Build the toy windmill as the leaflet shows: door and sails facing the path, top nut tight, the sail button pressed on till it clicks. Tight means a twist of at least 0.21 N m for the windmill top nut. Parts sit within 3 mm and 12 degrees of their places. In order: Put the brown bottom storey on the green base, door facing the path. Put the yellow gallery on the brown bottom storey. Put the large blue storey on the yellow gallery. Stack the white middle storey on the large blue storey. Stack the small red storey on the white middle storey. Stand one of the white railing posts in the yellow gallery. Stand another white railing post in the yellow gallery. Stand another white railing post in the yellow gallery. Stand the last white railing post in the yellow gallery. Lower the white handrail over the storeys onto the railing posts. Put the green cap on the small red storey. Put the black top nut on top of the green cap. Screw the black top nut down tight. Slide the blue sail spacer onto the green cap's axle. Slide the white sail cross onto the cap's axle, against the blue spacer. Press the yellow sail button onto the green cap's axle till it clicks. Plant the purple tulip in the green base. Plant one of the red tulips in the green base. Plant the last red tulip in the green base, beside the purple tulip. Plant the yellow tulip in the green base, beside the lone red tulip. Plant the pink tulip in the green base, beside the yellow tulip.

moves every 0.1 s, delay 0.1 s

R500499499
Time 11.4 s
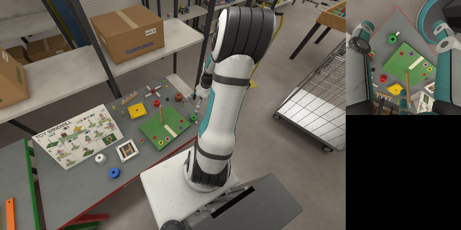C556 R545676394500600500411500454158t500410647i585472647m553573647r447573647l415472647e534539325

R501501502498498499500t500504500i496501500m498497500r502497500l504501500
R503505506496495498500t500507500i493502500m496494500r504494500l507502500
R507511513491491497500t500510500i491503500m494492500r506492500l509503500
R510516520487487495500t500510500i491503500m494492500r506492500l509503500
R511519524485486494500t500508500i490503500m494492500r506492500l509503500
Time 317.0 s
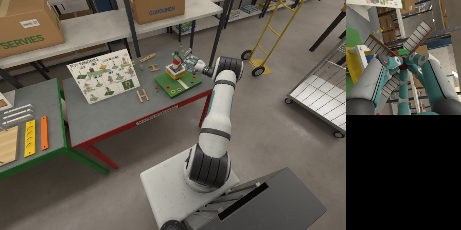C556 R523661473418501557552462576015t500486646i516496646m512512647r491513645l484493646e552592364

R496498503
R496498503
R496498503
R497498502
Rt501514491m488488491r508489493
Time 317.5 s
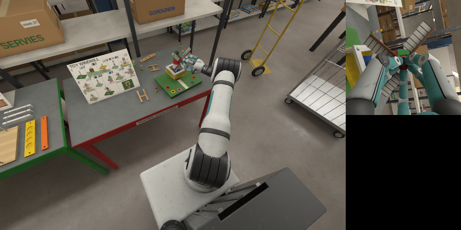C556 R521661475418501557552462576015t500486646i516496646m512512647r491513645l484493646e551594364

R498497499
R500498498
hold
hold
hold
hold
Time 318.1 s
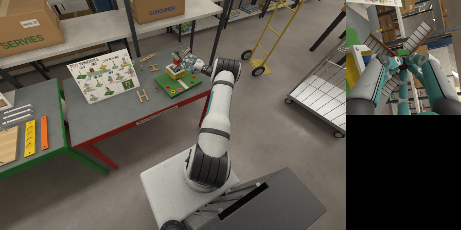C556 R521661475418501557552462576015t500486646i516496646m512512647r491513645l484493646e551594364

hold
R499498498t500509495i489503494m493493495r505493496l510503495
Rt500501499i498500499m499499499r501499499l502501499
Rt500499500i501500500m500501500r500501500l499500500
hold
Rt500499500i502500500m500501500r500500499
Rt500498500i502499500m501501499r500501499l500500499
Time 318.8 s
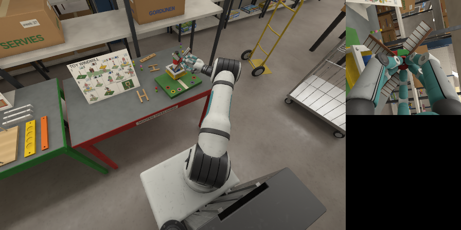C556 R521661475418501557552462576018t500485646i517496646m512513647r489514646l482493647e551594365

Rt500496500i504498500m503503500r498503500l497498499
R499499499t500494501i504498501m503505500r496505501l495499500
Rt500494501m501504500r496505501l495499500
Ri502499501m500503500r498503501
R500499498500501500500t500497500i502499500m500503500
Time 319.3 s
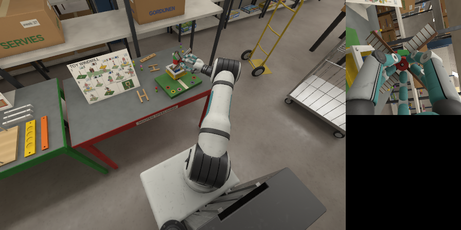C556 R521661475418501557552462576030t500478647i521494646m514518646r486519646l477492646e551594365

R499499498500503500500t500494500i505498500m502505500r497504500l496499500
R498498498500506500500i506498500m503505500l496499501
R498498497500510500500r498503500
R498498496501512500500
R497499497501513500500
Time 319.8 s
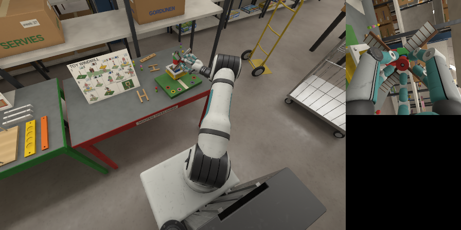C556 R521661475425501566561462570041t500472647i527492646m517523646r483523646l473491647e549590364

R496499498500513500500
R496499498500511500500
R497499499501509500500
R497500499501506501500
R498499498500504501500
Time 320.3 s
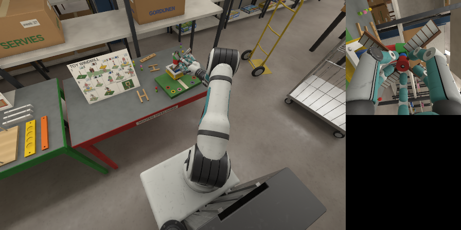C556 R519661475440500580574461556042t500471647i528491646m517524647r483523646l473491647e544582362

R500499498500502500500
R500499499
hold
hold
hold
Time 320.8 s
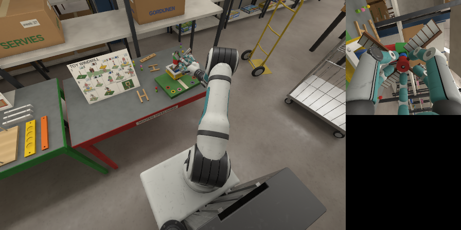C556 R519661475442500581575462554042t500471647i528491646m517524647r483523646l473491647e543581362

hold
R500499498
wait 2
R501498500t500501500i499500500m499499500l501501500
R502499501i498500500r500499500l502501499
Rt500505498i494502498m496495498r503495498l507503497
R500499499t500501500i499500500m499499500r501499500l501500500
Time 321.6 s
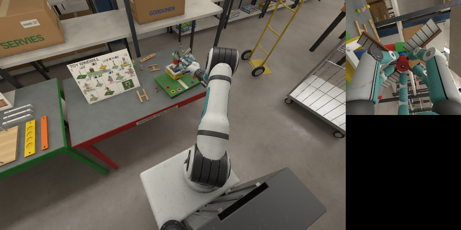C556 R520661475442500581575462554041t500472647i527491646m517523647r483523646l473491647e544582362

Rt500503499i497501499m498497499r502498499l503501499
Rt500499501i501499501m501501501r499501501l498500501
Rt500503501i497501501m498498501r501498501l502501501
Rt500503501m498497501l503501501
Rt500505500i496501500m497496500r502497500
Rt500506500i495502500m497495500r503496500l505501500
